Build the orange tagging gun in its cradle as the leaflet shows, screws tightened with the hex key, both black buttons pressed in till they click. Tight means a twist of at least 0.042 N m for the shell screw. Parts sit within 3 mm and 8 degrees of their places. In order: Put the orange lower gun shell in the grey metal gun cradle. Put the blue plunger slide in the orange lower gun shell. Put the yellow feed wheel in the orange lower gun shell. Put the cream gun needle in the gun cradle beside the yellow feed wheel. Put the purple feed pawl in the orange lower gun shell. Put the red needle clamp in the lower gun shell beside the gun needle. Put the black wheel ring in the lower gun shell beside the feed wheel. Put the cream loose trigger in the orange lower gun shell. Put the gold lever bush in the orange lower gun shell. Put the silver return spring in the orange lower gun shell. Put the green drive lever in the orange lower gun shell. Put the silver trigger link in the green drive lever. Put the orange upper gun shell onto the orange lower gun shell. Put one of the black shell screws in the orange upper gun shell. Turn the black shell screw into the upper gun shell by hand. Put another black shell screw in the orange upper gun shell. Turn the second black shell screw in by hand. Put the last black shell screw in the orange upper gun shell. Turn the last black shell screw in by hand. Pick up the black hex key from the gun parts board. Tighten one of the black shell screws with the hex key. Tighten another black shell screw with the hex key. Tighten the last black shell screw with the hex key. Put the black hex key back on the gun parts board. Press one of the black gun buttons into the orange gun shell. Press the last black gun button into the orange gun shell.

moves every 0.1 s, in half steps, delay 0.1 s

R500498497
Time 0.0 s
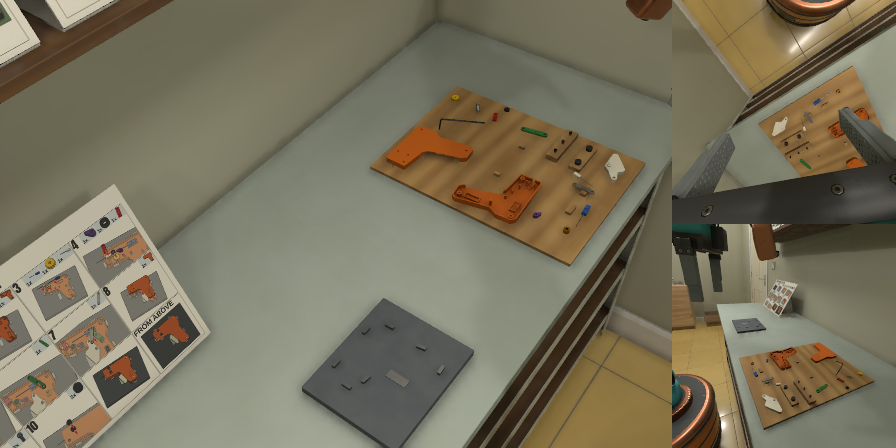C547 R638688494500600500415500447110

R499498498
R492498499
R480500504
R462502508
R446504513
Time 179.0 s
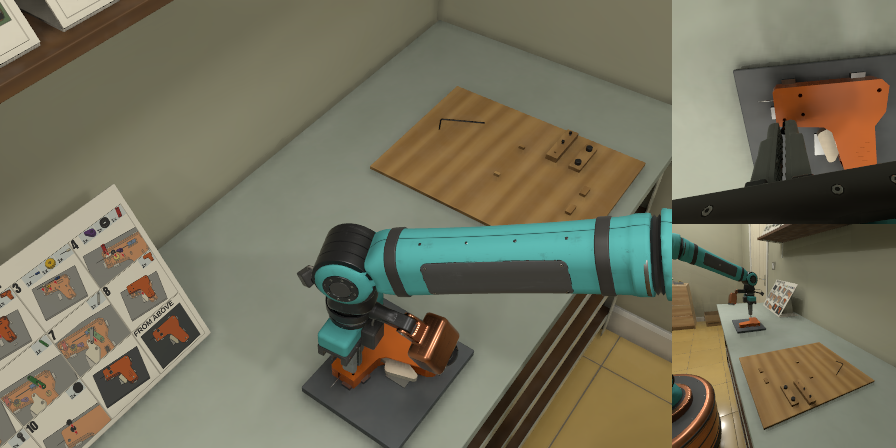C547 R499749410499600499551501586006

R503506500
R503506500
R503506500
hold
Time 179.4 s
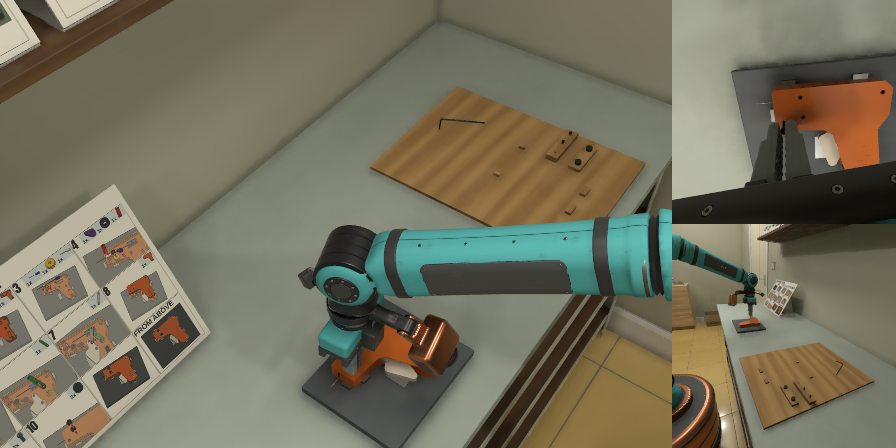C547 R499750411499600499551502586006

R502502499
hold
R502500499
hold
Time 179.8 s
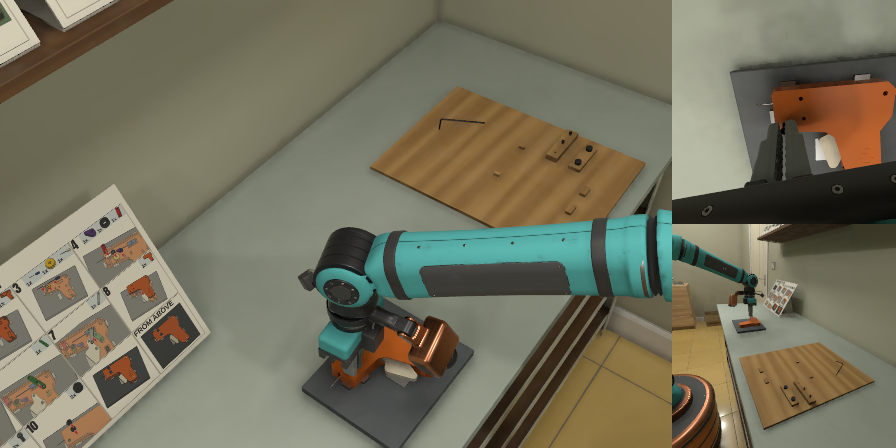C547 R499751411499600499551502586006

hold
hold
R503502500
R502506499
R502508499
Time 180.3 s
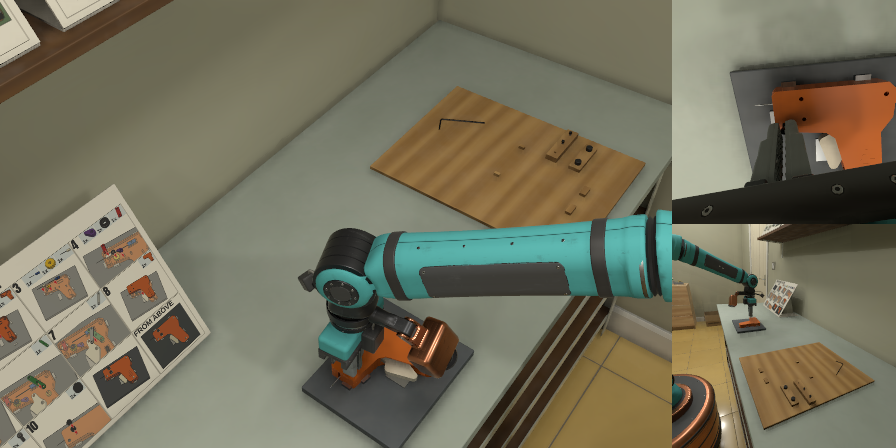C547 R499752411499600499551502586006

R502508499
R503508500
R503506500
hold
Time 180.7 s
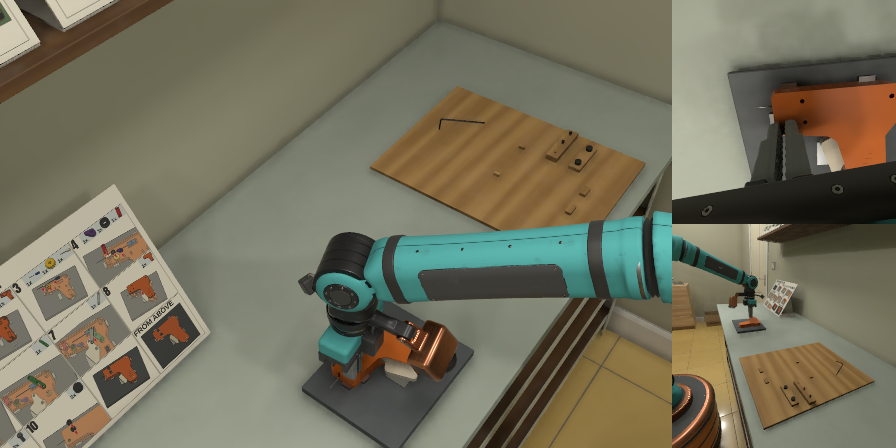C547 R499754411499600499551502586006

R502500499
hold
hold
R503498500500546500500
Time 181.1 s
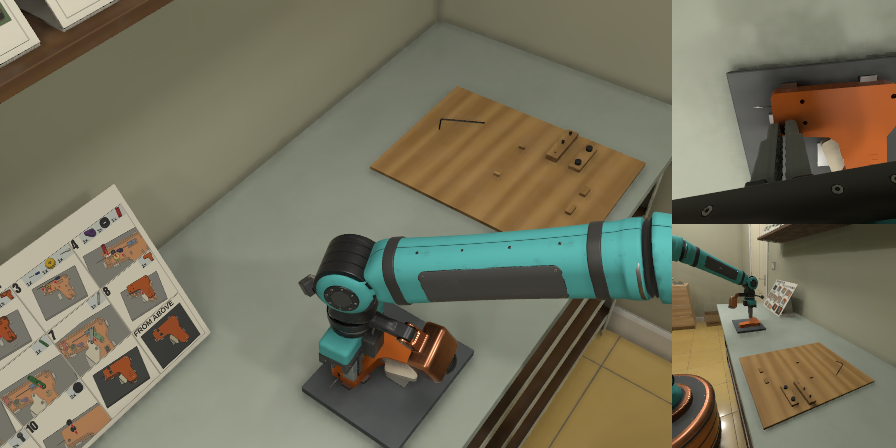C547 R499754410499600499551502586006

R503498500500592500500
R503498500499632498500
R502498499499642498500
R502498499497646500500
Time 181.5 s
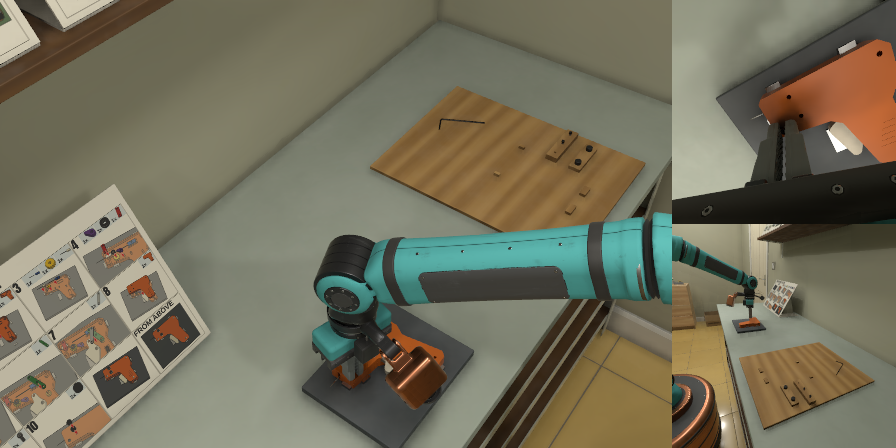C547 R499754411499600499591501542006

R502498499497646500500
R503498500497646500500
R503498500497644500500
R503498500499644498500
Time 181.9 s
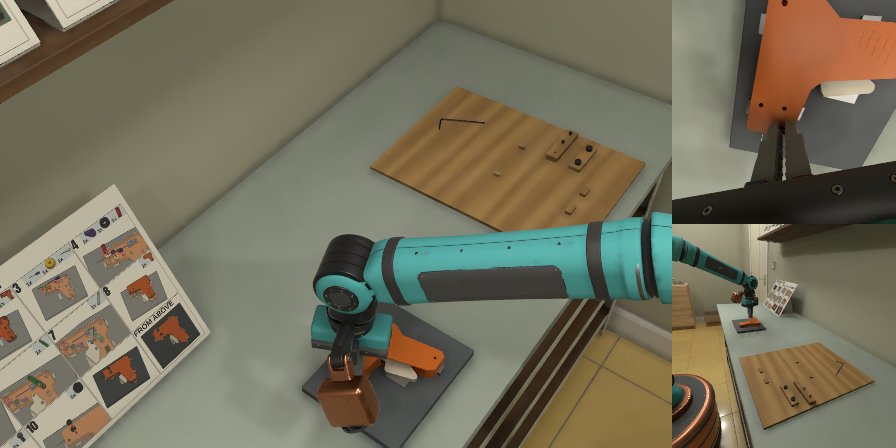C547 R499754410499600498592500461006

R503498500499644498500
R502498499499646498500
R502498499500646500500
R500498500500646500500
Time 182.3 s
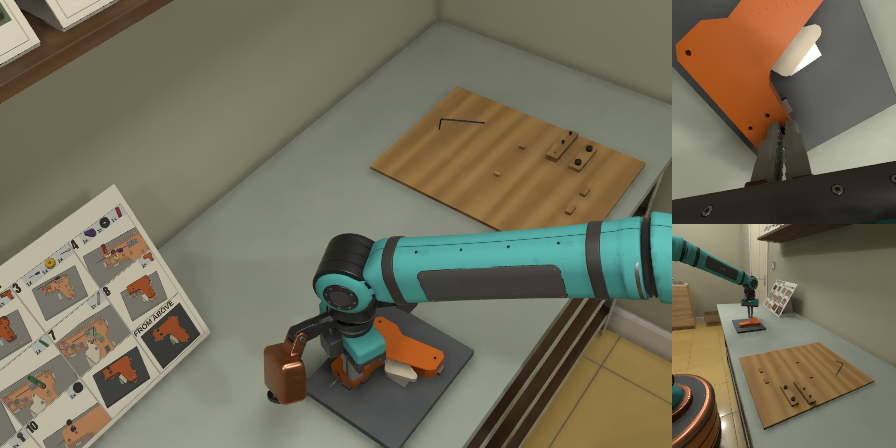C547 R499754410499600498532498405006

R500498500500646500500
R501498502499644498500
R501498502499644498500
R503498500499644498500
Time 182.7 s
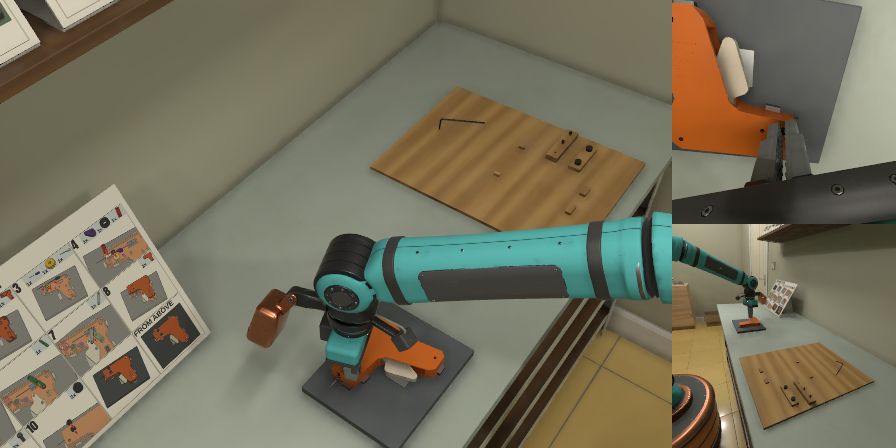C547 R499754410499600498443498418006

R503498500500646497500
R503498500500646497500
R503498500500646497500
R501498502500646497500
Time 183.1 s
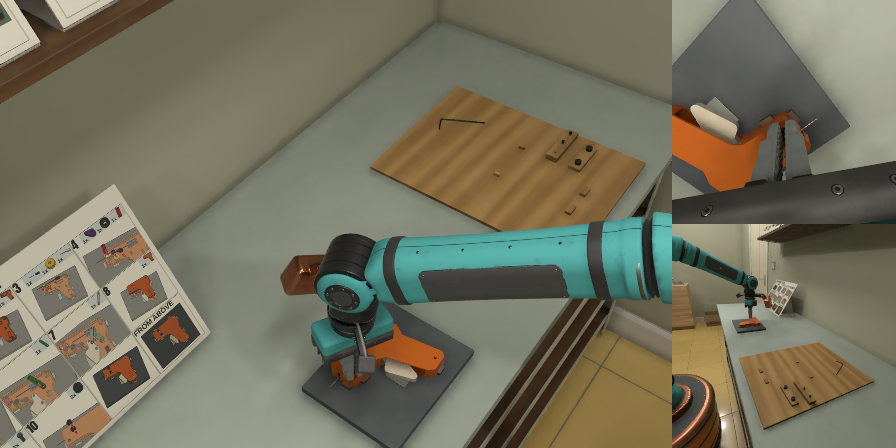C547 R499754410499600498403498478006

R503498500500646497500
R503498500497644497500
R503498500499644498500
R503498500497644497500
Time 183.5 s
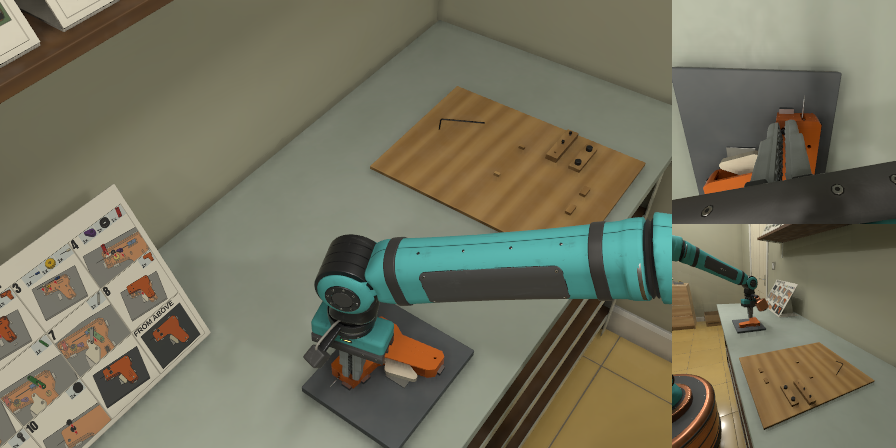C547 R499754410498600499424499565006

R503498500499646496500
R503498500497646497500
R503498500497638497500
R503498500499598498500
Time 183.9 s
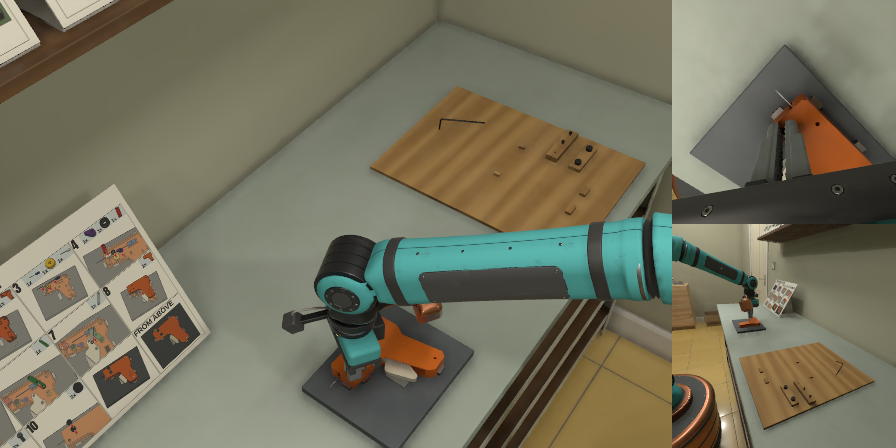C547 R499754410499600499496501600006

R503498500499554498500
hold
hold
hold
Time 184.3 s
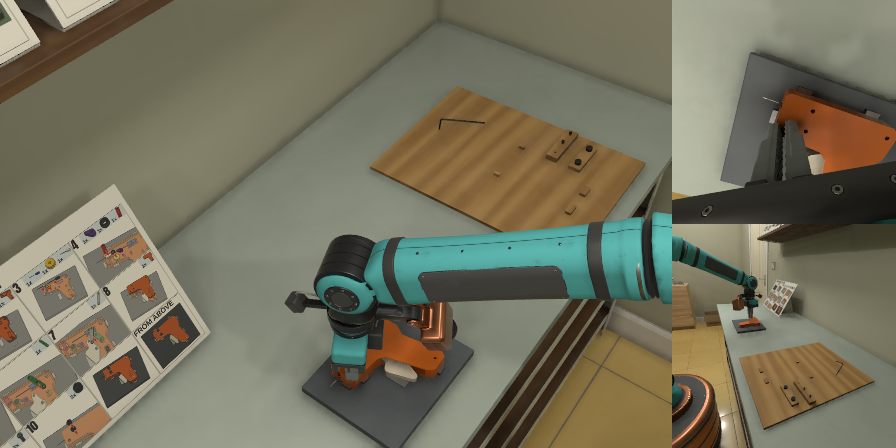C547 R499754410499600499511501599006

hold
R503498500500498500515
R503498500500498500505
hold
R502496499
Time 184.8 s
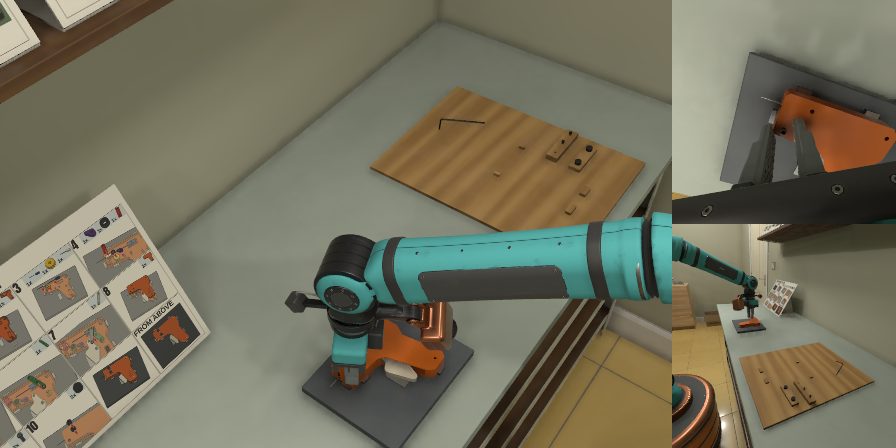C547 R499754411499600499510501599011

R502496499500476500500
R502496499501432502500
R502496499501390502500
R503494500503364503500
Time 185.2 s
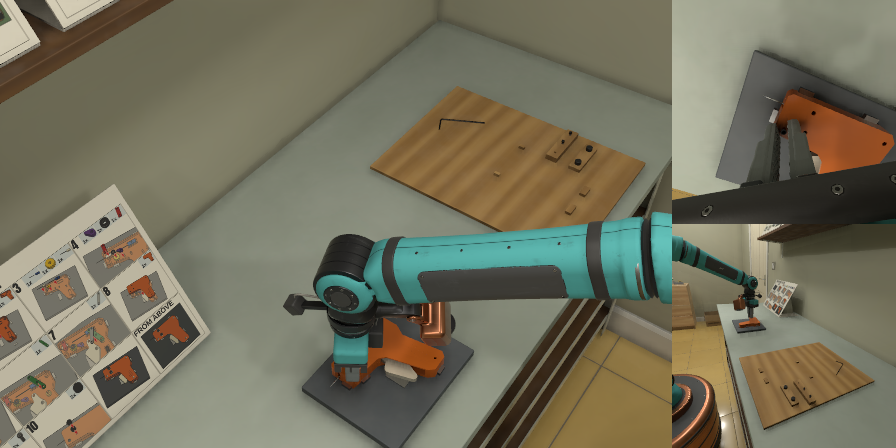C547 R499754411499600499490501600011

R503494500503356503500
R503494500503356503500
R502496499503356503500
R502496499501356502500
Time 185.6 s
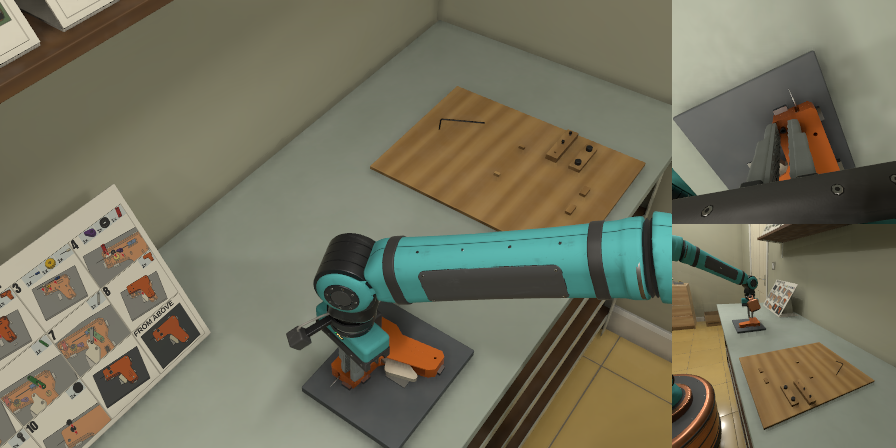C547 R499754411499600499421500561011

R502498499501356502500
R503498500503356503500
R503498500503356503500
R503496500503356503500
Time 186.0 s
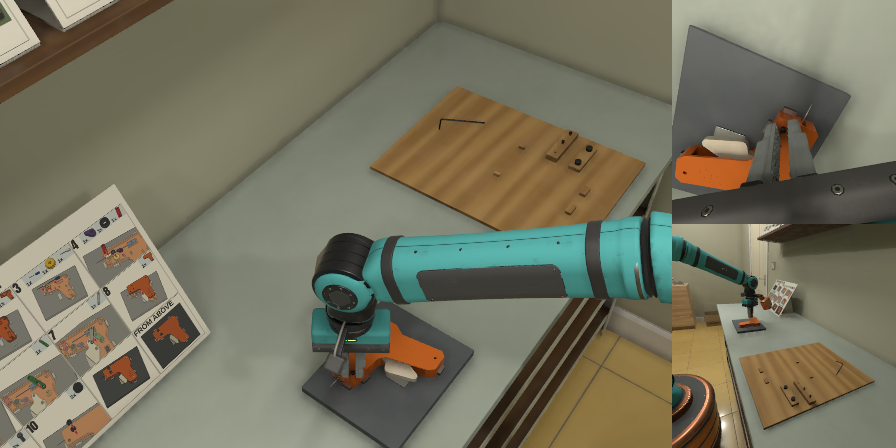C547 R499754411499600499401499483011

R503496500501356502500
R502498499500356503500
R502498499500356503500
R502498499500356503500
